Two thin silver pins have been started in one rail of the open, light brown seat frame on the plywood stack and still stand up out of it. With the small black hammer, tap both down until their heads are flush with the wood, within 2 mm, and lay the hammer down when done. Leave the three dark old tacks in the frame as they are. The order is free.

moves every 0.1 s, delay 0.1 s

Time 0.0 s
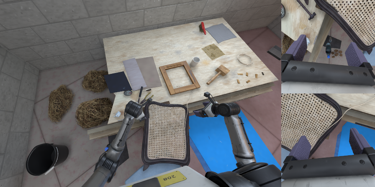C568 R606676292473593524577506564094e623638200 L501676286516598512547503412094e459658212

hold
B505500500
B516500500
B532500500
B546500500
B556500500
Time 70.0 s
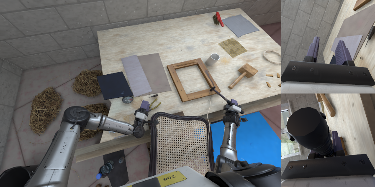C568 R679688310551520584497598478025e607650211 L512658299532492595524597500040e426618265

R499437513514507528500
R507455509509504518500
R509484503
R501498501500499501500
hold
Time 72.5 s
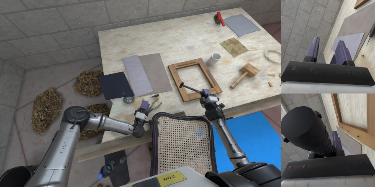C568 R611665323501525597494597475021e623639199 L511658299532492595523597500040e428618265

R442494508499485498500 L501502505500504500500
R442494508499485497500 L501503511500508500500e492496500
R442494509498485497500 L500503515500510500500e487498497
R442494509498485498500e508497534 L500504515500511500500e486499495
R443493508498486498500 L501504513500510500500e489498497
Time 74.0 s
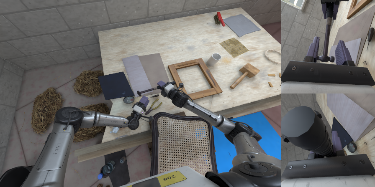C568 R534658333446536576527593475021e624634249 L512661307551493586522597495040e421617264

hold
R500499500
hold
R499498501
hold
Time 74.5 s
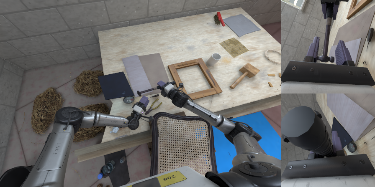C568 R534658333446536576527593475021e624634249 L512661307551493586522597495040e421617264

hold
hold
L507498511501500499500
L513497523501501499500
L518496529
L517496529500501500500
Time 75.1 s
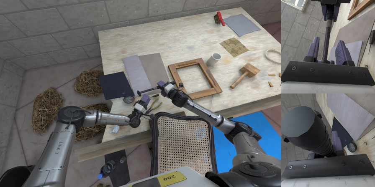C568 R534658333446536576527593475021e624634249 L514660311551492586523597495040e424616265

L515496524
L510498518500501501500
L505500509
hold
L500500501
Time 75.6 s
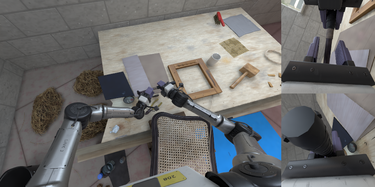C568 R534658333446536576527593475021e624634249 L521659322552492585523597495040e431615268

L500500500500500500460
hold
hold
hold
hold
hold
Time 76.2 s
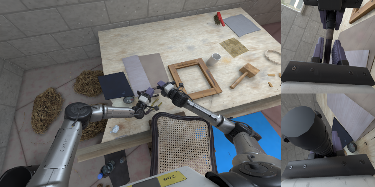C568 R534658333446536576527593475021e624634249 L521659322552492585522597495018e432615268

hold
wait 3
R500500500500499500515
hold
hold
L500499501
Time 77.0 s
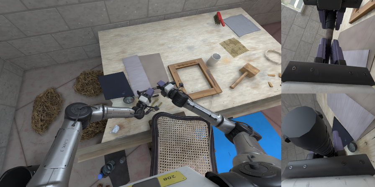C568 R534657333445536575527593475029e624634249 L521659322552492585523597495014e432615268

hold
hold
R503499502501503499500
R509499506502509497500
R515498508504514497500
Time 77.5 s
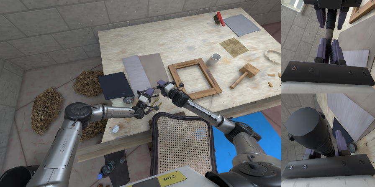C568 R535657333448536577527593475036e624634249 L521659322552492585523597495014e432615268

R518497509505516496500
R519497510505517496500
R518498512505516496500
R516499512504515496500
R513499511504513497500
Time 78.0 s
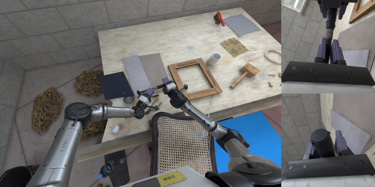C568 R544656339474532591527593475036e616643241 L521659322552492585522597495014e432615268

R509499507503509498500
R504500503
hold
hold
R500500500500500500464
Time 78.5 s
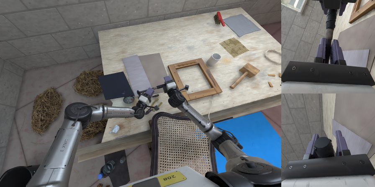C568 R547656341484529594527593475036e611646239 L521659322552492585522597495014e432615268

R500500500
hold
hold
hold
hold
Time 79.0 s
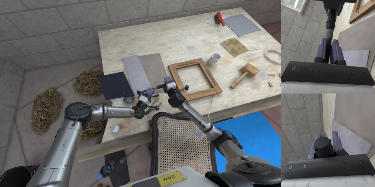C568 R547656341484529594526593475022e611646239 L521659322552492585523597495014e432615268

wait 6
R500501501
hold
hold
hold
L500499500500500499526
hold
hold
hold
hold
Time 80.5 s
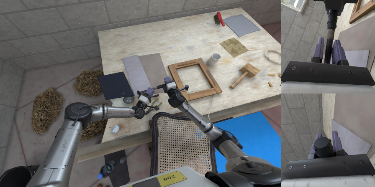C568 R548657341485529594528593476021e611646239 L521659322552492585523597495027e432615268

hold
L495501492
L486503479e484499495
L479504469
L479503467
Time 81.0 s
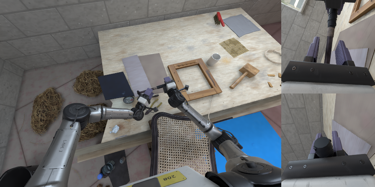C568 R548656341485529594528593476021e611647239 L519659318552492585523597495040e428615267

R506500498500501502500 L485503475
R519500497500504503500 L494501488
R534501495501506503500
R544501494502508504500
R550502492502509505500 L501500501
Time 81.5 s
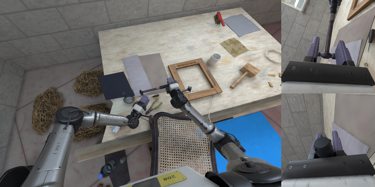C568 R555657340488528595524594475021e614646235 L512660308552492585523597495040e422616264

R552502490502510506500
R555502490502510505500
R556502491502511505500
R557502491502511505500
R556502490502511505500
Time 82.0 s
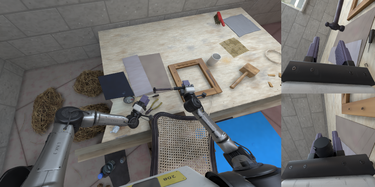C568 R582658335503524597513596476021e621643220 L512660308552492585523597495040e422616264

R555502490503511505500
R555503490503511506500
R555504490502511506500
R555504491502510505500
R555504491502511505500
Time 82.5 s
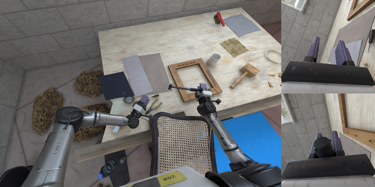C568 R611660330519521596500598479021e622641208 L512660308552492585523597495040e422616264

R555505491502511505500
R555505490503511506500
R555506490503510506500
R554506490503510505500
R555507490502511505500
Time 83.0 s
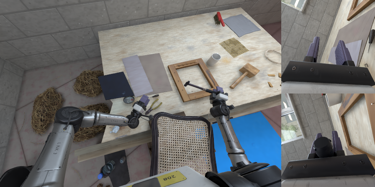C568 R640663325535519592489598484021e620641202 L512660308552492585523597495040e422616264

R555509489502511506500
R555508489503511506500
R554508490503511505500
R555508490502511505500
R554508491502510505500
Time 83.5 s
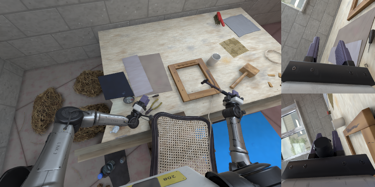C568 R669667319550518584479597492021e618643205 L512660308552492585523597495040e422616264

R552507491503509505500
R545507492503508505500
R537506494502508504500
R525504496501506503500
R512501499
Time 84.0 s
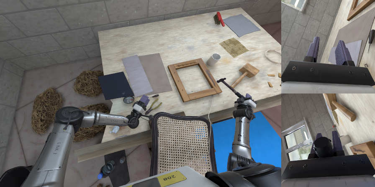C568 R694671315562519576471596499021e620643215 L512660308552492585523597495040e422616264

hold
hold
hold
hold
Re498502500
Re495504502
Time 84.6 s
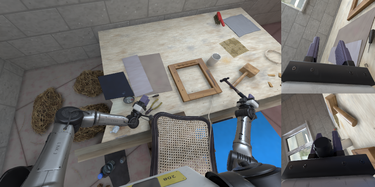C568 R697672314564520575470596500021e620643217 L512660308552492585523597495040e422616264

hold
Re494504503
hold
Re494504503
hold
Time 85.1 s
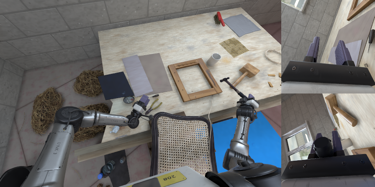C568 R697671315563520575470596500021e618645218 L512660308552492585523597495040e422616264

Re495503503
hold
Re495503503
Re494503504
hold
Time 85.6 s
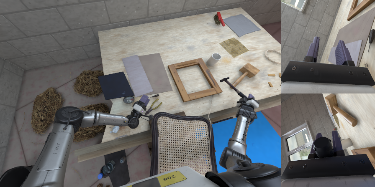C568 R697671315563520575471596500021e615646220 L512660308552492585523597495040e422616264

hold
hold
R497532493490496489500
R494565487480493476500
R492569485479493475500
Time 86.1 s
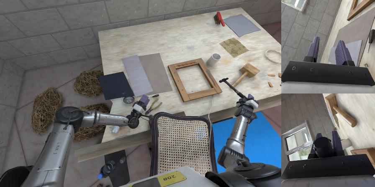C568 R696675314563520575476597494021e614647221 L512660308552492585523597495040e421616264

R496509497498499499500
R503452508514504519500
R506445509515505519500
R501502499498499498500
R494559488481494477500
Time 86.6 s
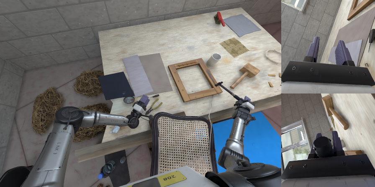C568 R696676313563520575476597495022e614647220 L512660308552492585523597495040e422616264

R491548490485495483500
R496482504506502508500
R506436513517506522500
R506467507508503510500
R499532495488496486500
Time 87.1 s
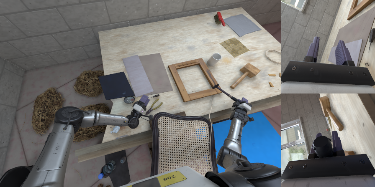C568 R695683312563520575483598489022e614648220 L512660308552492585523597495040e422616264

R491567487479493476500e494504517
R491518496496498495500
R501457507514505518500
R508434512519506523500
R507456509512503515500
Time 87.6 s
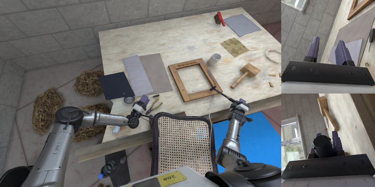C568 R694683312563520575482598489022e613648221 L512660308552492585523597495040e422616264

R503486504504501505500
hold
hold
hold
hold
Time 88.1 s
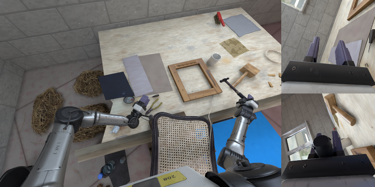C568 R695672314563520575470595499022e614647219 L512660308552492585523597495040e422616264

R504497501
R502497501
R500499500
hold
hold
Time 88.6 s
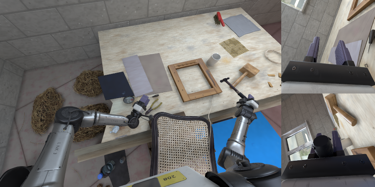C568 R696672314563520575470596500022e614647219 L512660308552492585523597495040e422616264

hold
hold
hold
hold
hold
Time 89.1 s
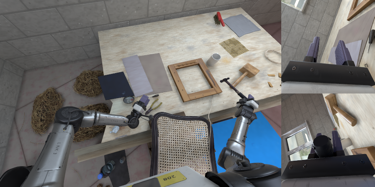C568 R696672314563520575471596500022e614647219 L512660308552492585523597495040e422616264

hold
R498532495490496488500
R494565489479492476500
R492568487479492476500
R497507498499499499500
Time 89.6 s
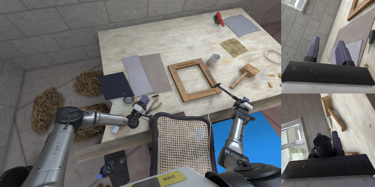C568 R695684312562520576489598484022e613647221 L512660308552492585523597495040e421616264

R504450510515505519500
R505448510514505518500
R501504500497499497500
R495558489481494478500
R491551490484494482500
